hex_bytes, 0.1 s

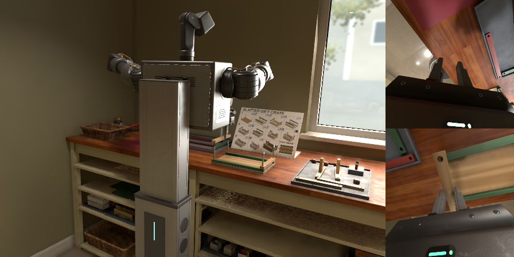R 187 374 1708, 0 100 0, 85 0 -53, 21. L -231 305 1876, 0 100 0, 97 0 25, 33. Base. Camera 515, 1 19 98, 100 -3 0

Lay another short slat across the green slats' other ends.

7FC80B84E800800800FFF800800800800800800B33800800800
